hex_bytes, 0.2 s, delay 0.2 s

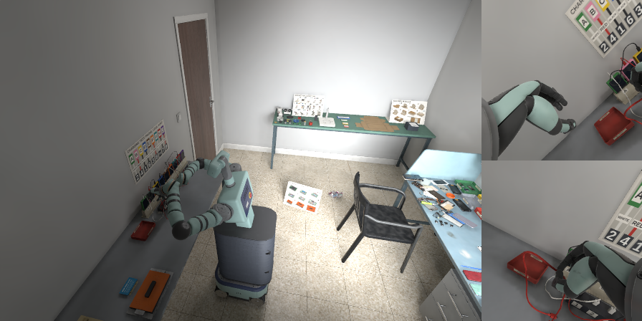R -544 1151 1238, -23 88 -41, -97 -16 20, 0, tips 15 32 91, 16 43 92, 6 37 54. L -545 1006 1094, -33 94 7, 92 34 -21, 29, tips 12 -19 104, 18 -60 106, 3 -60 105. Base. Camera 2147, -1 55 83, 100 1 0

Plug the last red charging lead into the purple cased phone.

76C8F967F79F88983EFF380080080080080080080080080F800800800800800800A4B800800800800800800800800800800800800
